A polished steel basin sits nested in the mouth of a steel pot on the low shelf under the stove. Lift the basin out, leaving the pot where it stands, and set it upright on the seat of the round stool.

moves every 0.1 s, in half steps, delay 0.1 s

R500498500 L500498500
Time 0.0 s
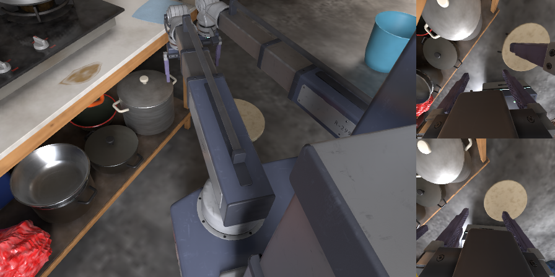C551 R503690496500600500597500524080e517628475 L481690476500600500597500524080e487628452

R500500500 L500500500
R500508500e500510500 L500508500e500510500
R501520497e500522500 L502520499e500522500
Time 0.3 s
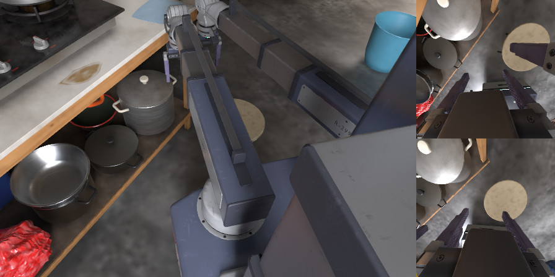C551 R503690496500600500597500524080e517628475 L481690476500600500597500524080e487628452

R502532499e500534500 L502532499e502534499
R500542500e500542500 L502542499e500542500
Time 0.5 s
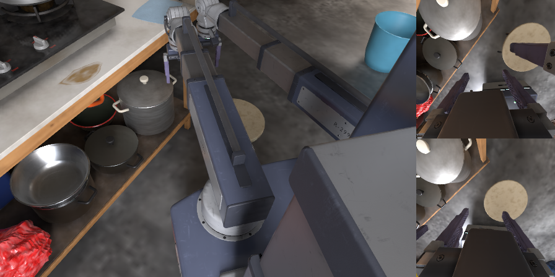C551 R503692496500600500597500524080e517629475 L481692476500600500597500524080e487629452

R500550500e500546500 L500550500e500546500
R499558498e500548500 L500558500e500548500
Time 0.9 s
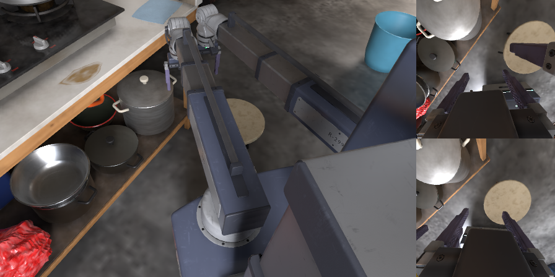C551 R503702496500600500597500524080e517639475 L481702476500600500597500524080e487639452

R500558500e500548500 L500558500e500548500
R502560499e500548500 L500560500e500548500
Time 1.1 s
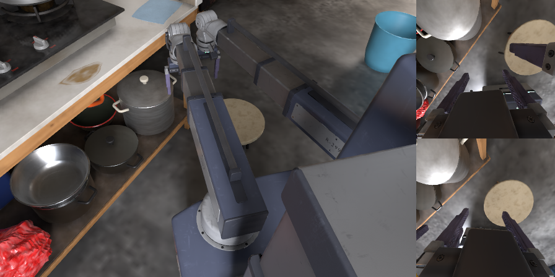C551 R503707496500600500597500524080e517644475 L481707476500600500597500524080e487644452

R502560499e500548500 L501560497e499548498
R502560499e500548500 L501560497e499548498
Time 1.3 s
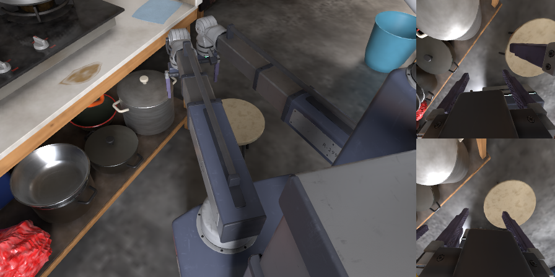C551 R503711496500600500597500524080e517649475 L481711476500600500597500524080e487649452

R500558500e500548500 L500558500e500548500
R500558500e500548500 L500558500e500548500
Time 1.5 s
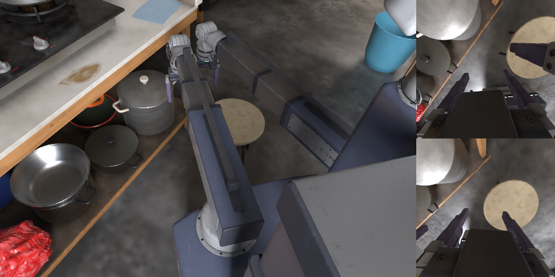C551 R503716496500600500597500524080e517654475 L481716476500600500597500524080e487654451

R500560500e500548500 L500560500e500548500
R500558500e500548500 L502558499e500548500
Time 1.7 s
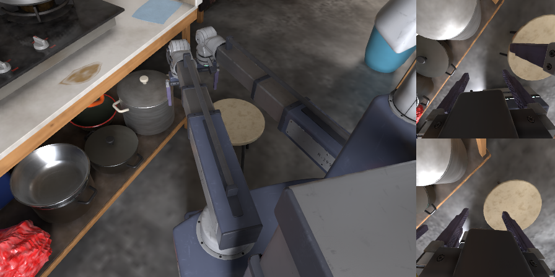C551 R503722496500600500597500524080e517659475 L481722476500600500597500524080e487659452

R500558500e500548500 L500558500e500548500
R500560500e500548500 L500560500e500548500
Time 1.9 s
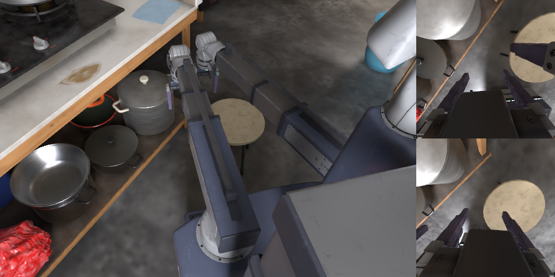C551 R503727496500600500597500524080e517664475 L481727476500600500597500524080e487664452

R500560500e500548500 L500560500e500548500
R500560500e500548500 L502560499e500548500
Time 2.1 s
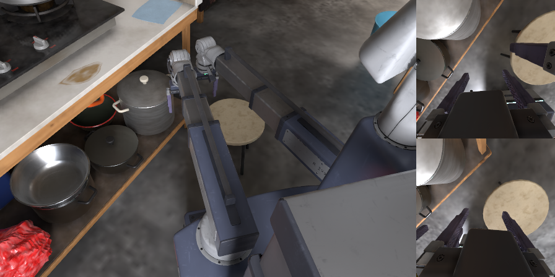C551 R503731496500600500597500524080e517669475 L481731476500600500597500524080e487669452

R502558499e500548500 L502558499e500548500
R502552499e502548499 L500552500e500548500
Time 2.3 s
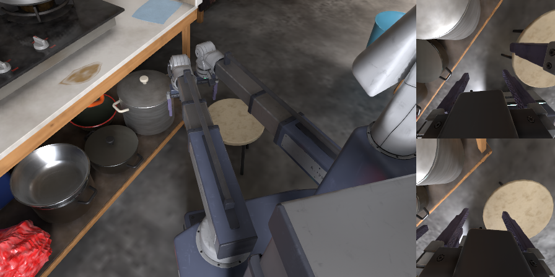C551 R503736496500600500597500524080e517674475 L481736476500600500597500524080e487674452

R500542500e500544500 L500542500e500544500
R500526500 L500526500
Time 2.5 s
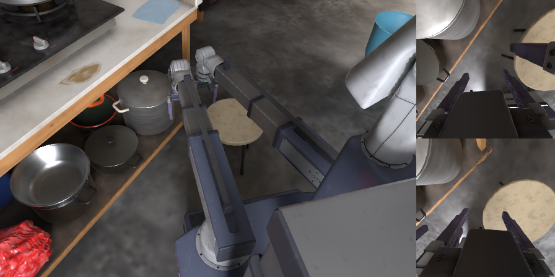C551 R503742496500600500597500524080e517679475 L481742476500600500597500524080e487679452

R499510498 L500510500
hold
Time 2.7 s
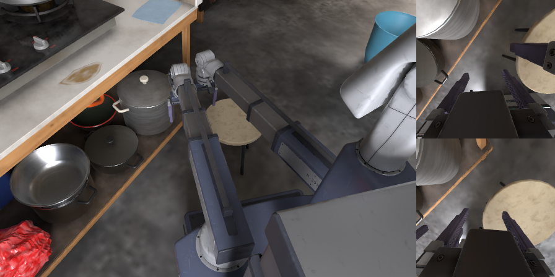C551 R503745496500600500597500524080e517682475 L481745476500600500597500524080e487682452

hold
hold
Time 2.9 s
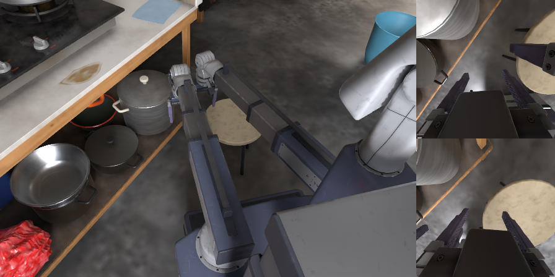C551 R503745496500600500597500524080e517683475 L481745476500600500597500524080e487683452

R506498499 L497498495500498500500
R513498498 L493498490
R524498495 L487498482500494500500
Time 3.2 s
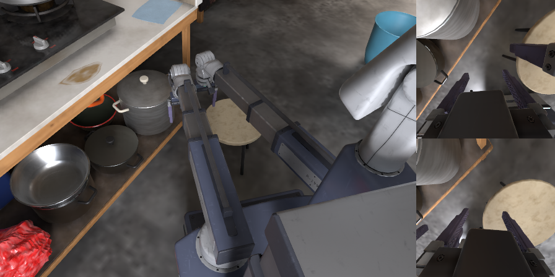C551 R503745496500600500597500524080e517683475 L480745476500600500597500524080e486683451

R537498493 L481498476500490500500
R553498489 L473498464500484500500
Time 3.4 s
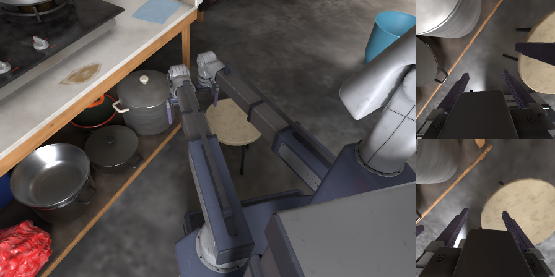C551 R505745496500600500597500524080e519683475 L479745474500600500597500526080e485683450

R564498485 L467498456500480500500
R576498482 L462498447501476502500
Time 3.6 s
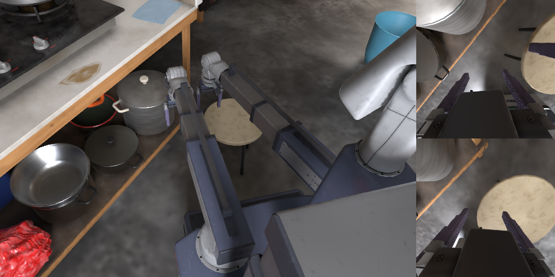C551 R510745495500600500597500524080e524683473 L477745471500600500595500531080e483683447

R587498481 L458498443501472502496
R593498480 L454498440503470501500
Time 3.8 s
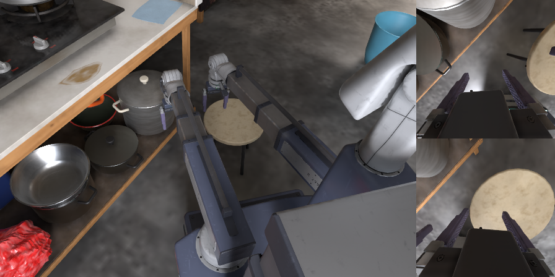C551 R518745493500600500597500524080e530683471 L473745466500600500592500539080e481683442

R593498480 L454498440502468499500
R593498480 L459498440500468500505
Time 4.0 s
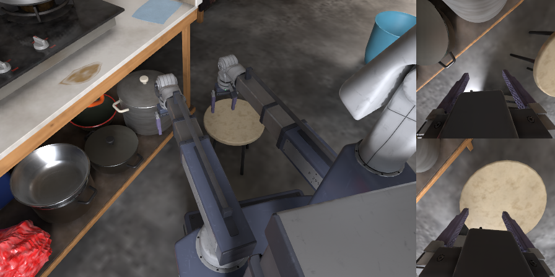C551 R524745491500600500597500524080e538683469 L469745462500600501589500545080e477683436

R591498481 L460498442501468502500
R591498481 L460498444501468502500
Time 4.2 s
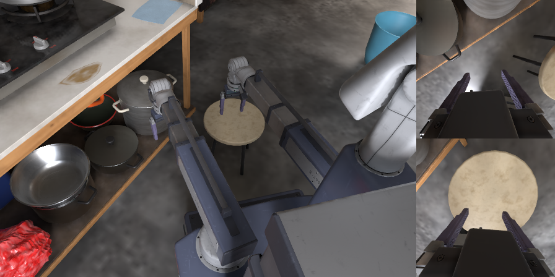C551 R536745489500600500597500524080e547683466 L464745454500600501582499558075e474683430

R591498481 L461498446503466501500
R593498480 L462498447503466501500
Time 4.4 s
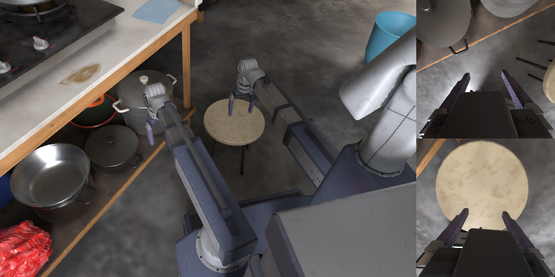C551 R545745487500600500597500524080e555683464 L460745448499600502575499566075e471683425

R591498481 L465498448504466503497
R591498481 L465498448504466503500
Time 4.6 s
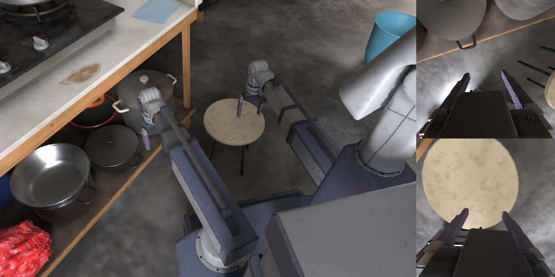C551 R555745485500600500597500524080e563683461 L456745443499600503566498575075e469683419

R591498481 L465498448504466503500
R591498481 L466498450503464501500
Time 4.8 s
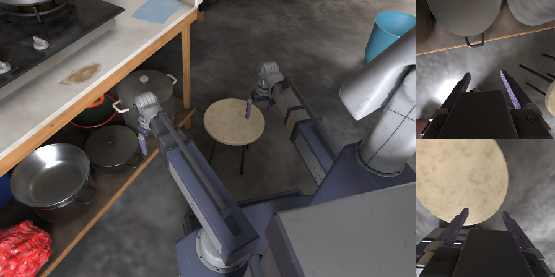C551 R564745483500600500597500524080e571683459 L452745438498600504557498582072e467683414

R591498481 L465498453503464501500
R588498480 L467498456504464503500
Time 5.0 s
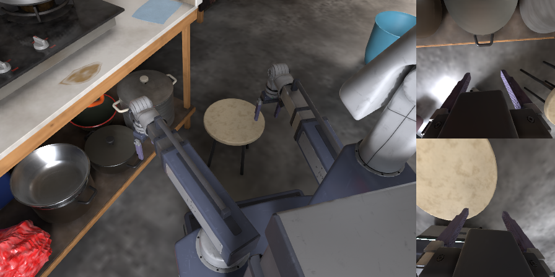C551 R573745481500600500597500524080e578683457 L449745433497600505546497589072e465683409

R591498481 L467498456505464502497
R591498481 L467498456505464502507
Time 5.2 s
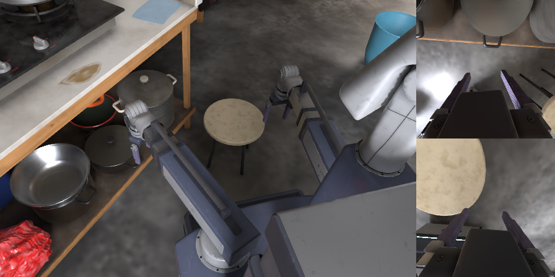C551 R582745479500600500597500524080e586683454 L445745428496600506534496594072e463683404

R593498480 L467498456505464502500
R592498478 L468496458506464504500
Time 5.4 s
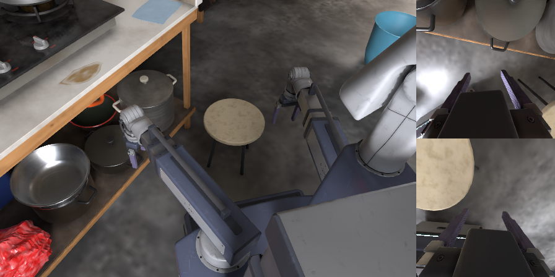C551 R591745477500600500597500524080e593683452 L442745424495600507522494597071e461683400

R593498480 L466496459506462504500
R591498481 L466496459505462502500
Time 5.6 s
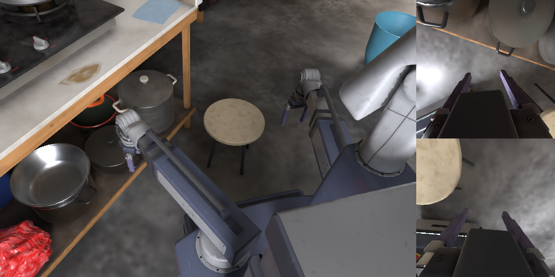C551 R601745475499600500597500524080e601683450 L439745420493599509510492599069e460683395

R589498482 L465496462505462502497
R583498483 L465496462508462503500
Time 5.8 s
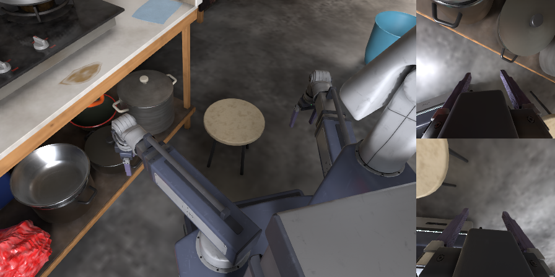C551 R610745473499600500597500524080e608683448 L435745415491599510497490599069e458683391

R571498484 L465496462508464503496
R557498489 L465496462508464503506
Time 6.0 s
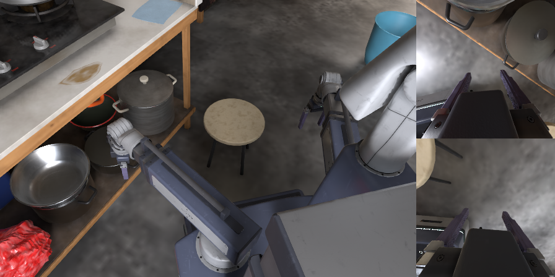C551 R618745471499600500597501524080e615683447 L432744412489599511484487598069e457683387

R545498491 L463496463506462504500
R530498494 L463494463509462504500
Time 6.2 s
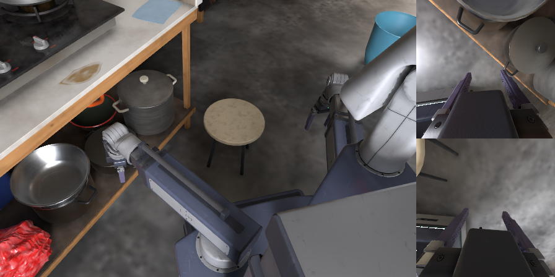C551 R625745470500600500597500524080e620683445 L428744408487598513472484595065e455683383

R519498497 L460494462509462504500
R509498500 L460494462509462504500
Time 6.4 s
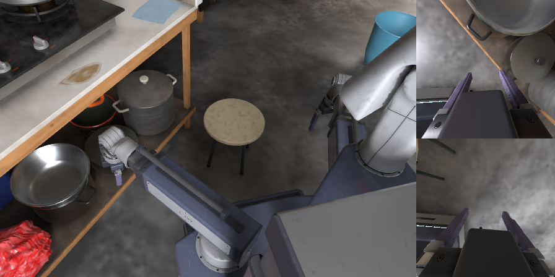C551 R628745469500600500597500524080e622683445 L424744404484598513459481589065e454683380

L460494464509460504496
L460494464511460504500
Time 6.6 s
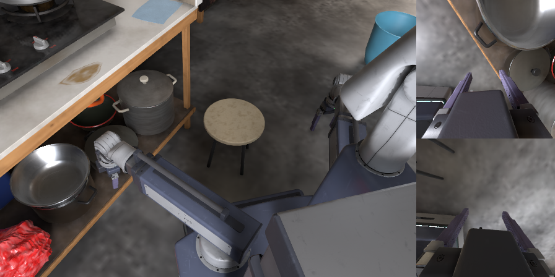C551 R629745469500600500597500524080e623683445 L420743400481597514448478582065e453683377

L458492465511462504500
L461492468511466504500
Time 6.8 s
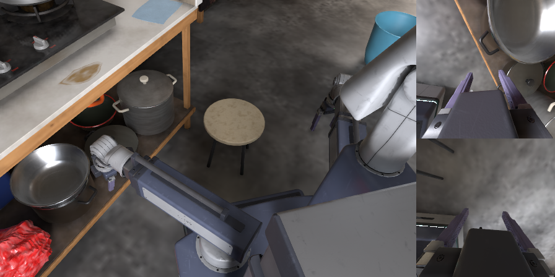C551 R629745469500600500597500524080e623683445 L416743397478596515437474573061e451683373

L467492470509470504500
L473494473507474505500
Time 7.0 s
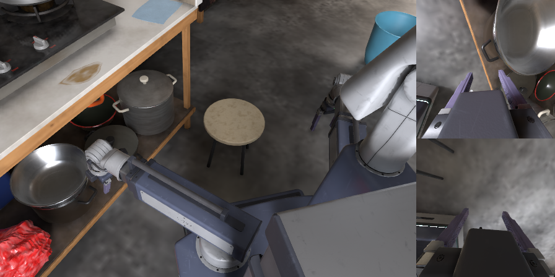C551 R629745469500600500597500524080e623682445 L412742393475595516429471564061e449682371

L477496480506480504500
L485496488504486503500
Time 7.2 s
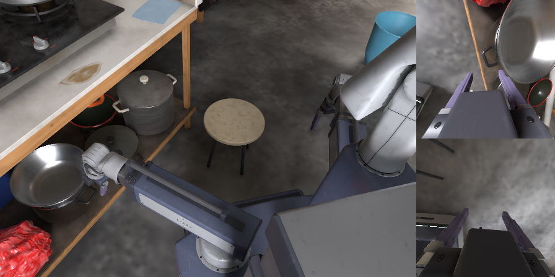C551 R629745469500600500597500524080e623682445 L409742390472595516424468556061e449682368

L492498493503492501500
L496498496
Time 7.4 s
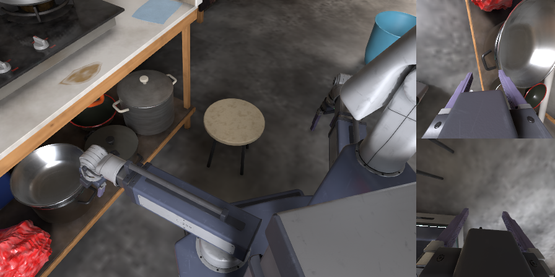C551 R629745469500600500597500524080e623682445 L407741389471594516421467552061e448682367

hold
hold
